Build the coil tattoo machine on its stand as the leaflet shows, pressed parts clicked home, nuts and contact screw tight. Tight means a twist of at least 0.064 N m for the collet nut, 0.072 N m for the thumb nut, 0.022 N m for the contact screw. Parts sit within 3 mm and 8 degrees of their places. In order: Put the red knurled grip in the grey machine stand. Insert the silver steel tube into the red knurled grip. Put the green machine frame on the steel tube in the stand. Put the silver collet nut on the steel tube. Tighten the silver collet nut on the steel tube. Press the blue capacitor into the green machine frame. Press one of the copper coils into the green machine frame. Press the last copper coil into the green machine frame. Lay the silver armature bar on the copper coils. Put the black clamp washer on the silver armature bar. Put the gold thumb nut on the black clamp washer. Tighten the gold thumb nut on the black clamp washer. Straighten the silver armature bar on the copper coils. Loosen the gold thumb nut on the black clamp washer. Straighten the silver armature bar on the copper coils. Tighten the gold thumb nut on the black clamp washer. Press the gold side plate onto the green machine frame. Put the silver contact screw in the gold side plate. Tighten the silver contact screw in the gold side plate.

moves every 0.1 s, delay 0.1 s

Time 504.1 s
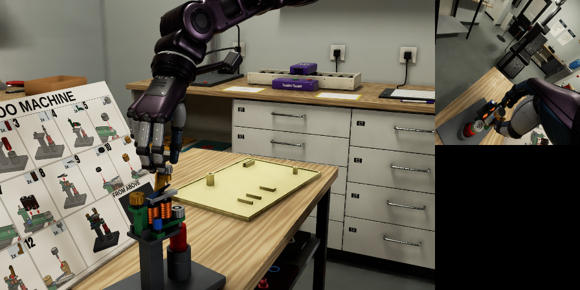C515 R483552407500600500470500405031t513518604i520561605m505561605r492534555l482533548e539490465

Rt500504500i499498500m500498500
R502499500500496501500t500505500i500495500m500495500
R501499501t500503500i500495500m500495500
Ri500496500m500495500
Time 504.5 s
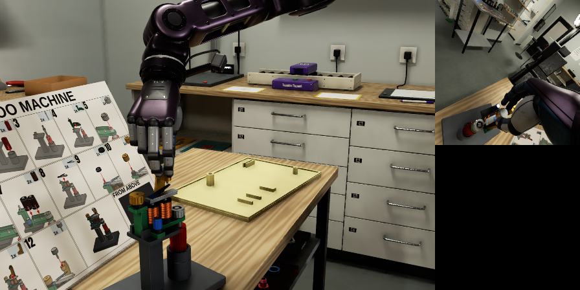C515 R484553407500600499488499401020t513523604i520556605m505556605r492534555l482533550e539491461

Rt500503500i500495500m500495500
Rt499500500i500499500m500499500
Rt500504499i499497499m500497499
Rt501508498i499496499m500496498r500500498l501500498
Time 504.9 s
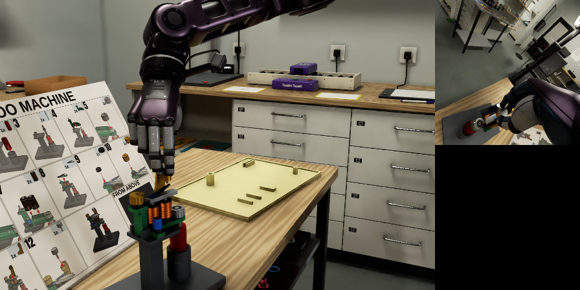C515 R484553407499600499488499401012t513526604i520551605m505551605r492534555l482533550e539491461

R501499499500501500500t501510497i499495499m500495498
R500499500501513500500i499495499r500500497
R500499500501528500500t501510497i499494498m500494498l501500498
R501499500500538501500r500500498
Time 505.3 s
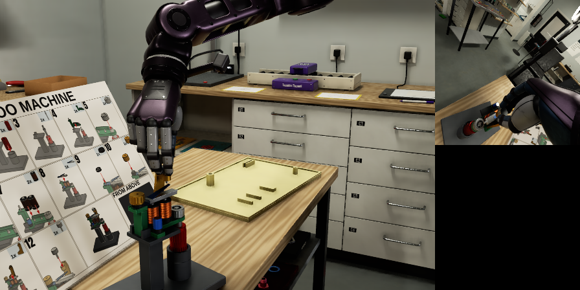C515 R483553407499600501470501405009t513528604i520550605m505549605r492534553l483533548e539490466

R502500499499538501500r500500498l500500498
R503500499499536500500r500500498l500500498
R503500498499536499500
R502499498499538499500t500510497r500500498l500500498
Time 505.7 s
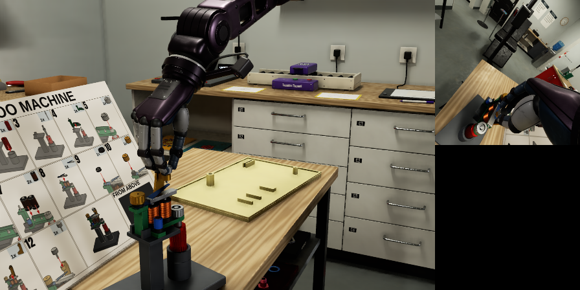C515 R483553407499600501427500432009t513528604i520549605m506549605r492533550l483533545e538483472

R501499498499540500500
R501499498500544501500
R501499498500548501500t501510497r500501499l500501499
R500499498500551500500e501509467
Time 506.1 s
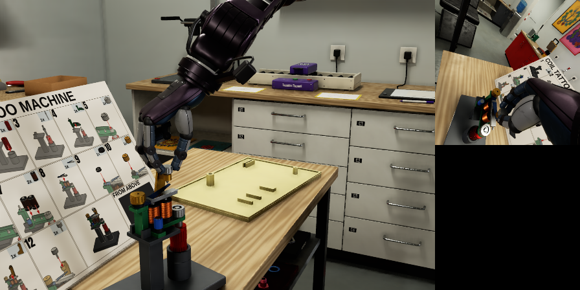C515 R483553406499600500401499485009t512528604i520549605m506549605r492534549l482533544e538486467

R501499499500546500500e501506464
R502499499501530500500r499501499l500501499e501503475
hold
hold
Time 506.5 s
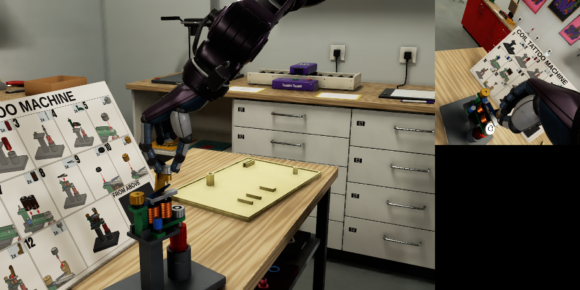C515 R483553406499600501404499527009t512528604i520549605m506549605r492535548l482535543e538488458

Rt501507498i500497499m499497498r500501499
R501499499
hold
R501499499500501500500t501505499i499498500m500498500
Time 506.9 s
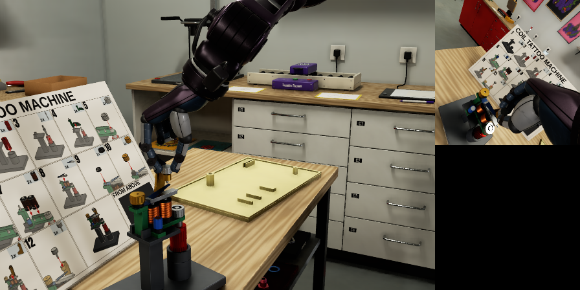C515 R483553406499600501404499528009t512528604i520549605m505549605r492536547l482535542e538488457

R501499499500503500500t500501500i500499500m500499500
R501498499500500500500t500499500i500501500m500501500
R500497499500478500500t500497500i500504500m500503500
R500495500500454500500t500495500i500506500m500507500r500500501
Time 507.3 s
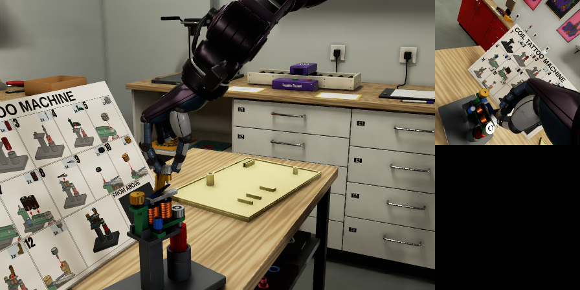C515 R483552406500600501402499519012t512526604i520550605m505551605r492536547l482535542e538488460

R502496501500441500500t501490500i500510500m501511500l500499503e499487540
R503498501500440500500i500508500r500498505l501498503e499484530
R502498500499449500500t501495500m500505500r500499504l500499505e498484516
R501499499499459500500t500499500r500498504l500499503
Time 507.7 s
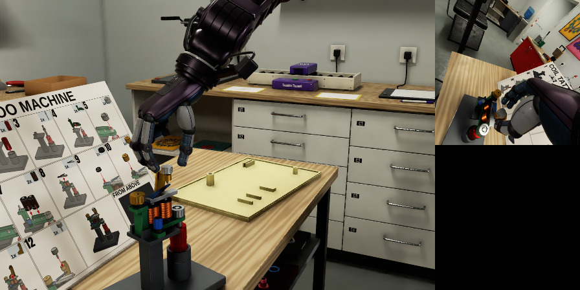C515 R484552407500600501417500444031t513517604i520560605m506561605r492534551l482533546e538482471

R500498499499464500500t500501500r500499503
R500499500500466500500l500500501
R500501500500465501500r500500502l500500501
R501503499500463500500
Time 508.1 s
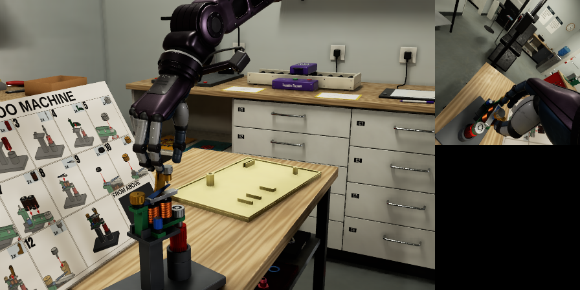C515 R483552407499600500453500412031t513518604i520561605m505561605r492533554l482533548e539486470

R502504498499466500500t500507500i500493500m500493500r500501502l501500502
R502503497499479500500t500502500i500499500m500499500
R502501498500491501500t500507499i499497499m500497499r500501500l501500500
Rt500504500i500495500m500495500r500500501l500500501
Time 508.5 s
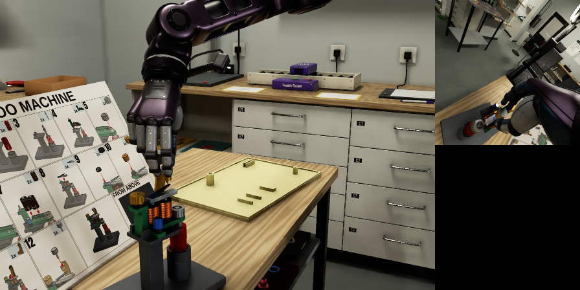C515 R484553406500600499483499401024t513521604i520558605m505558605r492534555l483533550e539491463

Ri500496500m500495500r500499500
Rt500502500i500497500
Rt500503500i500496500m500496500
Rt499500500i500499500m500499500
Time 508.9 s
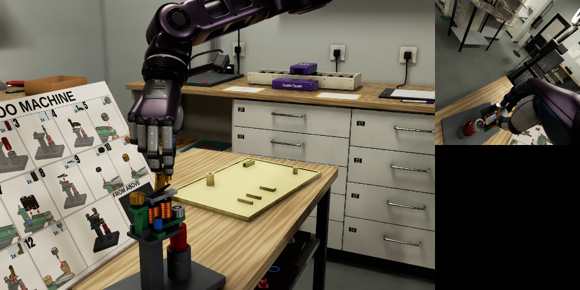C515 R484553407499600499484499401015t513526604i520553605m505553605r492533556l482533550e539491463

Rt500505499i500498500m500498499r500501499l500500499
Rt501510497i499496498m500496498r500500498l500500498
R501499499500504500500t501512497i499495499m500495498r500500497l501500498
R500499499500518500500i499495499l501500498
R500499499501532500500r500500498l501500498
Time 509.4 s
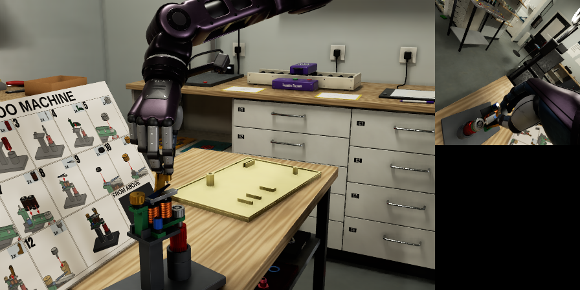C515 R484553407499600500479500402009t513529604i520551605m505550604r492533553l483533548e539490466

R502500499500538500500i499494498m500496499r500500498l500500498
R502500499499537500500t500510497r500500498l500500498
R502500499499536500500m500495499r500500498l500500498
R502500499500538500500
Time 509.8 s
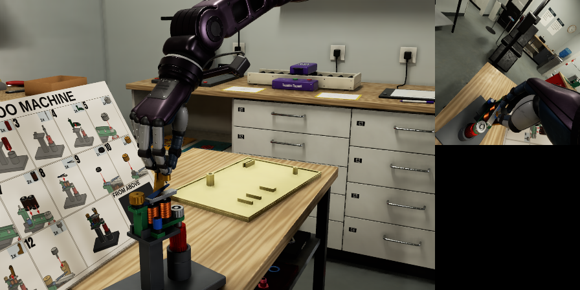C515 R483553407499600500435500424009t513529604i520550605m505550605r492533551l483533546e538483471

R502500499500541500500t501510497m500495498r500500498l500500498
R501500499499545501500
R500500499499548501500
R500500499500549500500
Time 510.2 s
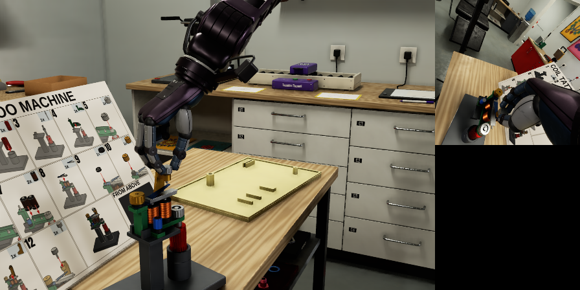C515 R483553406499600500404499472008t512529604i520550605m505550605r492533549l482533544e538485467

R501500498501550500500r500501499l500501500e501509462
R502500498501541500500t501505498i500498499m500498499e501505466
R501500499501524500500t500500499i500501500m500501500r500500501l500499500e502503478
R501498500500496499500t500498500i500503500m500503500r500499501l500499500e500498504
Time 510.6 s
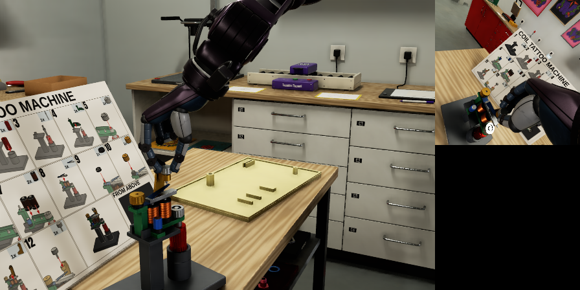C515 R483553406499600501405499531009t512528604i520550605m505550605r492534548l482534544e538487456

R500495500500465499500t500496500i500505500m500504500e498492530
R501494501500444500500t501491500i500510500m500510500r500500502l500500501e497488542
R502496501500437500500t501489500r500500503l500500502e499487539
R502498500500443500500t501493500l501500503e499485525
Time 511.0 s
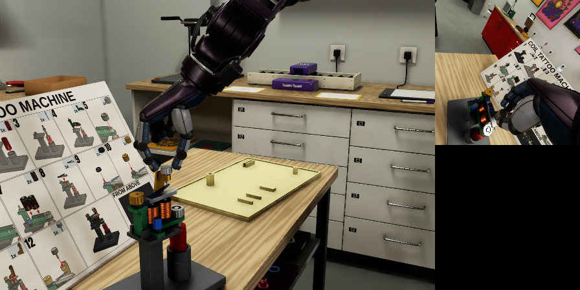C515 R483552406499600501402500481022t512522604i520557605m505557605r492533550l482533544e538483469

R501498499499455500500l500501504e499487511
R500498499499464500500r500500502e500494504
R500499499499467500500l500500502e502506501
R500501499500467500500l500500501e503519498
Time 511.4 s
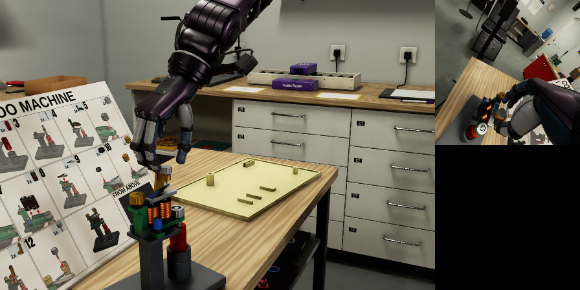C515 R484551407499600500431500427032t513517604i520561605m505561605r492533553l482533549e538481471

R500501499500464500500r499501502l500500501e505527490
R501503499500463500500r499500501l500500501e506529479
R502503499499468500500t500509500i500492500m500491500r500501502
R503503498499481500500t500511500i500489500m500489500
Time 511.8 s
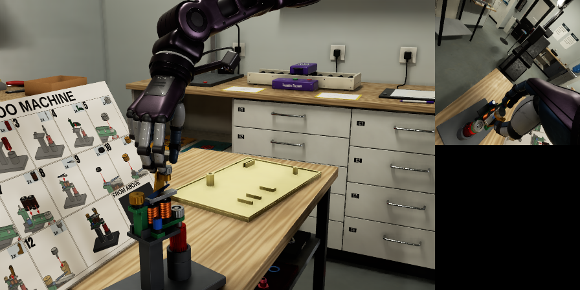C515 R483552407500600500473500404031t513517604i520561605m505561605r491533555l482533550e539491465

Rt500508500i500492500m500493500
Ri500499500m500499500r500500499
Rt500508498i499498499m500497499r500500497l500500498
Rt501511497i499496499m500495498l501500498
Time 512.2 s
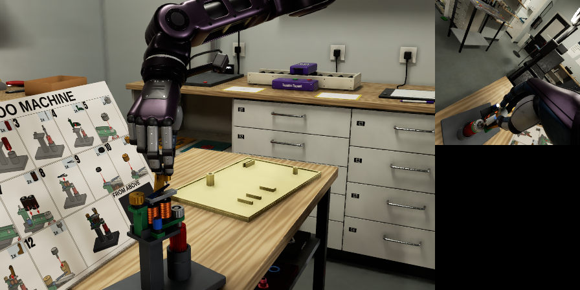C515 R484553407500600499484499401014t513526604i520553605m505553605r492534555l482533550e540492463

hold
Ri500496499r500500498l501501498
R501499499501506501500t500509497m500496498r500500498l500500498
R500499499501521501500r500500498
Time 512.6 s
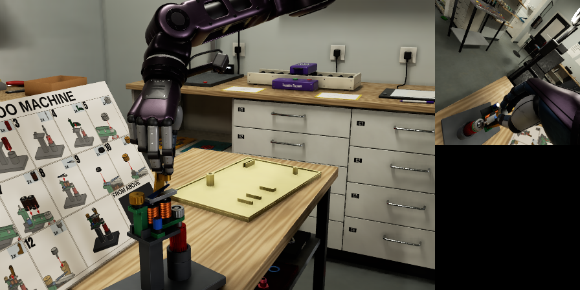C515 R484553407499600500481499402009t513529604i520550605m505551604r492534552l483534547e540491464

R500499499500534500500r500500498l500500498
R501499499499538500500r500500498
R502500499499538500500m499496499r500500498l500501498
R503500498500538500500r499500498
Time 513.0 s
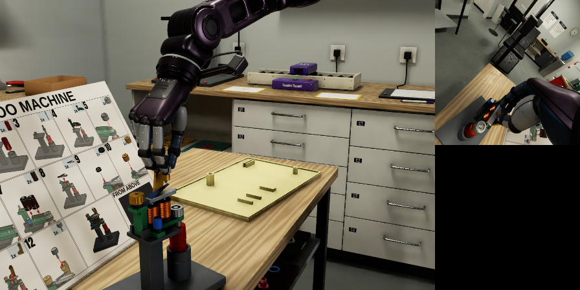C515 R483553407499600500437500423009t513529603i520550604m505551604r492534549l482534545e539486472

R502500498500540500500
R501500498499543500500
R501499499499547500500i499496499m500495498r500501499l500501499
R501499499500549501500
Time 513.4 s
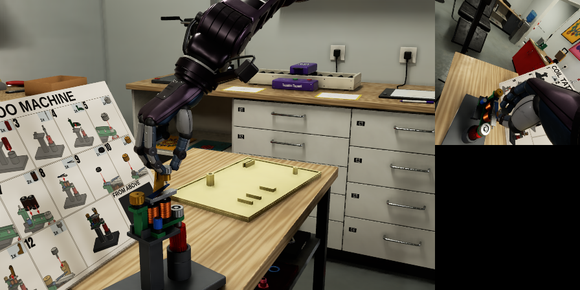C515 R483553406500600500404500471009t513529603i520551605m505551605r491534548l482534544e539487470

R501500499501550501500
R501500499501547500500
R501500499500531500500
R501500499501514500500t501509498r500501499
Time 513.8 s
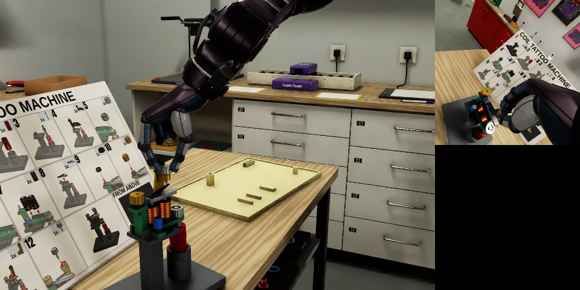C515 R483553406499600500404499529009t513529603i520550605m505551605r492535548l482535543e539491458

hold
hold
hold
R501500500500503500500t501505498i500498499m500498499e499495497
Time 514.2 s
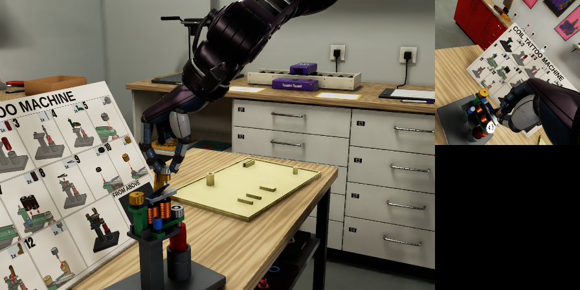C515 R483553406499600501405499532009t513529604i520550605m505551605r492536547l482535543e539491456

R501499500500502500500t499500500i500499500m500499500e498493498
R501497500500483500500t500498500i500502500m500502500e497491516
R501494500500461499500t500496500i500504500m500504500e497490535
R501495502500448499500t500491500i500510500m500510500r500500501l500500501e498489541
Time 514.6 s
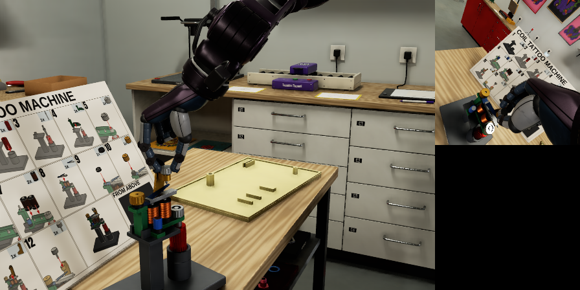C515 R483552406499600501400499509013t513527604i520552605m505553605r492536547l482535543e538488462

R501497502499446500500t500491500r500499505l500500503e500489535
R502499500499450500500r500499504l500498504
R502498498499455500500l500499502
R501499498500460500500r500498503l501498503
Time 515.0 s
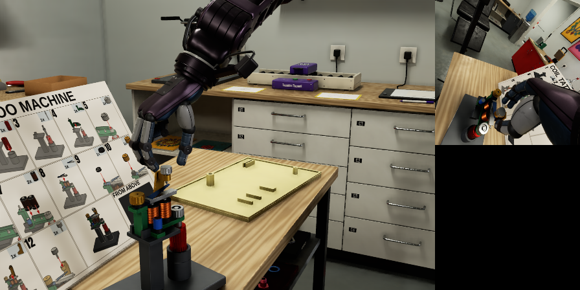C515 R484552407500600501418500443030t513518604i520560605m505561605r492535551l482534547e538484472

R500499499500463501500
R500499499499464500500r500499503
R501499499499464500500l500500502
R501501498499465500500
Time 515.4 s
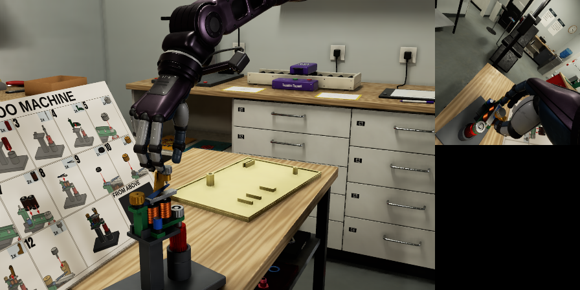C515 R484551407500600500456500410031t512518604i520561605m505561605r492533554l482533549e539487470

R501503498500467501500r500501501
R501504498500468501500m501499500r500501501
R502502498500476500500t500511500i500490500m501489500
R503501498500487500500t500504500i500499500m500498500
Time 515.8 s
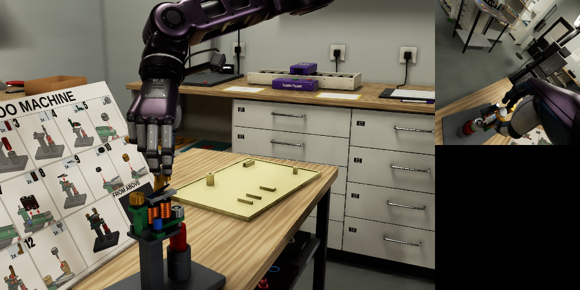C515 R484553407500600499496499400027t513519604i520559605m506559605r492534555l482533550e540491456

Rt500504500i500497500m500496500
Rt500503500i500496500m500495500
Rt500503500i500496500m500495500
Rt500503500i500496500m500495500
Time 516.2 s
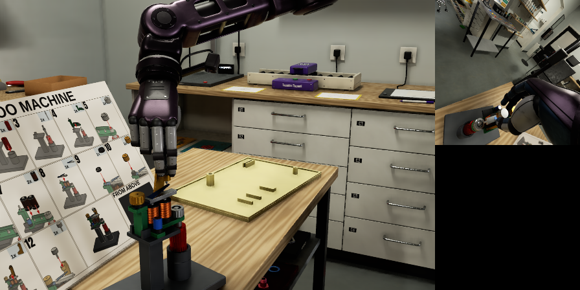C515 R484553407500600499500499400015t513525604i520553605m506552605r492534555l482533550e540491454

Rt500501500i499500500m500499500
R501499499t500505499i499498500m500497499
Rt501507498i499497499m500496498r500500497l500500498
Rt501505498i500498499m500497498
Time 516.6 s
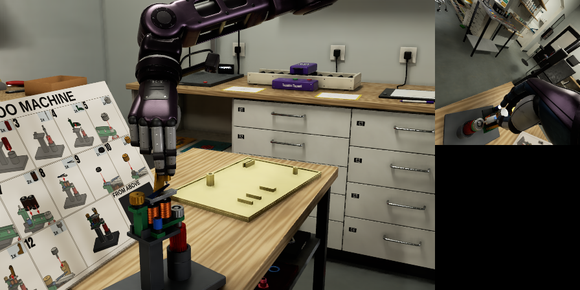C515 R484553407500600499500499400011t513527604i519551605m506551605r492534555l482533550e540491454

R500499499500508500500t500504499i500498500m499497499
R500499499501521500500t500504499r500500498l501500498
R501499500500530500500t499506499i500498500m500497499r500500498e498496544
R502499500499532501500t500507498i500497499r500500498l501501498
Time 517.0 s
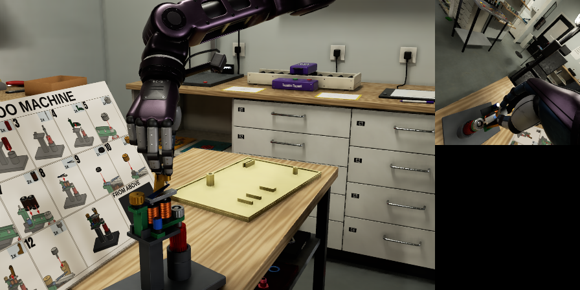C515 R483553407499600500476500403010t513528604i520551605m505550605r492534551l483533547e539491465

R502499499499533500500t500508498i499496499m500497499r500500498l500500498
R501499499500534500500t500509497i499495498m500495498r500500498
R502499499500535500500r500500498l500500498e497483507
R502499499499535500500t500510497i499494498r500501498e500497504
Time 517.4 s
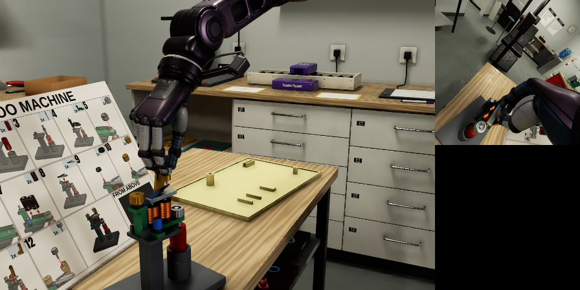C515 R483553407499600501435500424009t513529604i520550605m506550605r492534549l482533545e538484472

R502499499499536500500e502510501
R501499499500541500500t501510497l500501499
R500499499500546500500
R500499498500549501500
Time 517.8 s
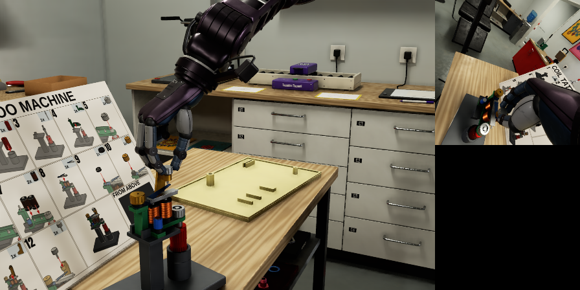C515 R483553407500600500405500470009t512529604i520550605m506549605r492535548l482534543e539488470

R500499498500548501500t501508498i499496499m499496499r500501499e499504467
R501499499500536500500t500503499i500499499m500499499e499500472
R501499499501518500500t500499500i500501500m500501500r500499500
R501498499501486500500t500497500i500503500m501503500r500499501
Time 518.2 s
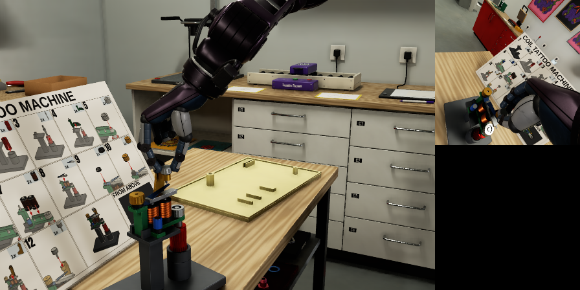C515 R483553406499600500402499518010t512527604i520550605m506550605r492535547l482534543e539489460

R501495500501458500500t500496500i500505500m500505500
R502495502500447500500t501491500i500509500m500511500r500500503l500499501e499487534
R502498501500448499500m500509500r500499503l500499504e499483525
R502500500500453499500i500506500r500499506l500499504e498485513
